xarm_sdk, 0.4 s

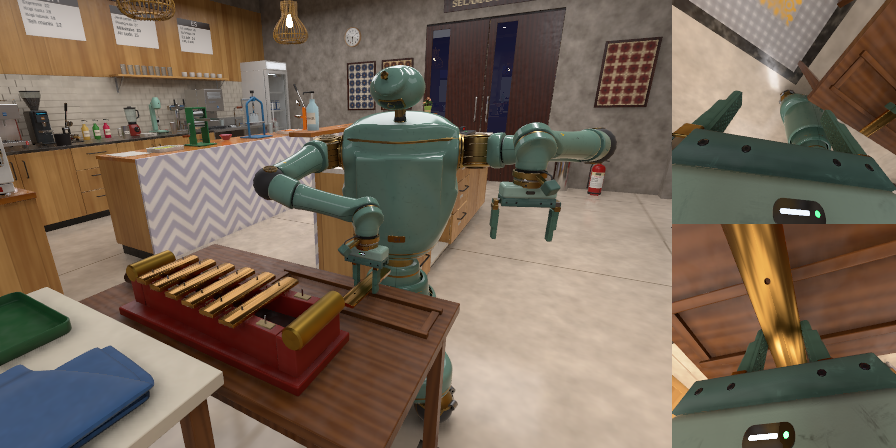R 441 -69 62, 0 -1 -100, -35 -94 1, 46. L 468 299 242, -1 -1 -100, 0 -100 1, 110. Base. Camera 1352 42 555, -93 -20 -32, -20 98 -3
right.set_servo_cartesian([440.9, -69.3, 62.4, 179.7, -0.2, -20.8])
right.set_gripper_position(353)
left.set_servo_cartesian([467.6, 299.4, 242.1, 179.7, 0.5, 0.0])
left.set_gripper_position(850)
base.move(0.0, 0.0, 0.0)

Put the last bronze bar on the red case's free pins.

right.set_servo_cartesian([441.3, -69.0, 76.8, 179.6, -0.3, -20.8])
right.set_gripper_position(272)
left.set_servo_cartesian([467.4, 299.4, 242.0, 179.7, 0.5, 0.0])
base.move(-0.1, 0.0, 0.0)
